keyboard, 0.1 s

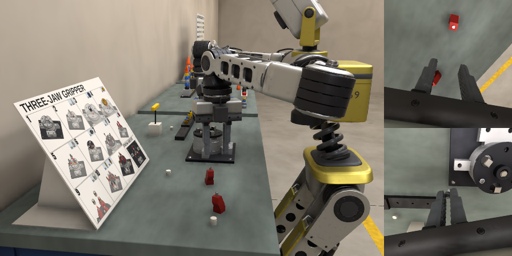R 35 269 1252, 0 100 0, 12 0 -99, 9. L 58 277 834, 0 100 0, 99 0 17, 36. Base. Camera 1257, 0 26 97, 100 0 0

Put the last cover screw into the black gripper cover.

R> d3 s7 q4 x9
